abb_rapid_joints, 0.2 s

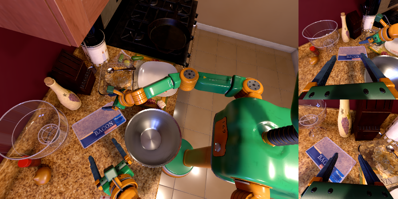R joints 83 5 -88 47 -130 56 55, 612 -60 120, 69 0 -73, -1 -100 -1, 66. L joints 88 63 -77 101 -93 46 5, 517 154 241, 67 -47 -57, -57 -82 1, 80. Torso joints 889. Camera 400 152 757, 3 -41 -91, -96 -26 8
T_ROB_R: MoveAbsJ [82.5,5.1,-88.3,47.2,-130.4,55.8,55.3], vmax, fine, tool0;
T_ROB_R: g_MoveTo 65.7;
T_ROB_L: MoveAbsJ [87.9,62.5,-77.1,101.0,-92.8,45.7,5.3], vmax, fine, tool0;
T_ROB_L: g_MoveTo 80.0;
Set_torso [889.1];

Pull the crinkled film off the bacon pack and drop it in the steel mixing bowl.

T_ROB_R: MoveAbsJ [81.3,7.1,-89.1,50.7,-132.0,55.7,57.8], vmax, fine, tool0;
T_ROB_R: g_MoveTo 25.7;
T_ROB_L: MoveAbsJ [88.0,62.5,-77.2,101.0,-92.9,45.8,5.4], vmax, fine, tool0;
